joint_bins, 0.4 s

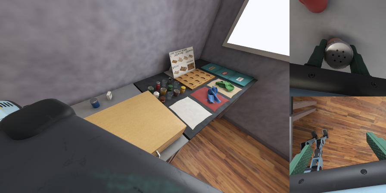R joints -15 127 26 94 124 -87 18, 410 -434 1237, 0 0 -100, 0 -100 0, 110. L joints 81 108 -121 90 70 -32 68, 133 755 850, 12 32 -94, 93 -36 0, 44. Torso joints 517. Base. Head 26 43. Camera 86 36 1447, 66 32 -68, 43 -90 0

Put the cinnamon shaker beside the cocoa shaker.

128 128 128 128 128 128 128 255 128 128 128 126 133 129 124 147 128 128 128 128 128 128
